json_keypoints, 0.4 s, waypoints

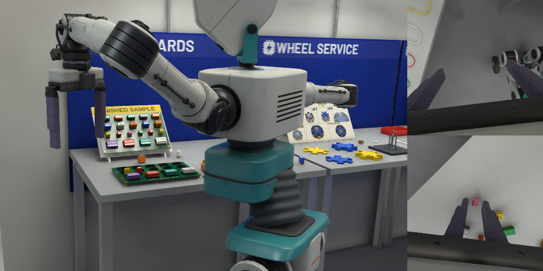R 237 -492 48, 0 0 -100, 99 16 0, 28. L 309 391 270, 0 0 -100, 0 -100 0, 128. Base. Camera -524 1145 529, 52 -82 -22, -84 -54 3
{"right": {"points": [237.3, -492.4, 167.7, 213.3, -496.2, 47.8, 260.5, -488.8, 47.7]}, "left": {"points": [308.4, 391.4, 389.5, 308.8, 317.3, 269.5, 308.5, 465.3, 269.5]}, "base": [0.0, 0.0, 0.000]}

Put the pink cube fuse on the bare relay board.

{"right": {"points": [237.2, -492.4, 144.7, 213.2, -496.6, 24.8, 260.4, -489.1, 24.7]}, "left": {"points": [308.6, 391.2, 389.6, 308.9, 317.2, 269.6, 308.6, 465.2, 269.6]}}
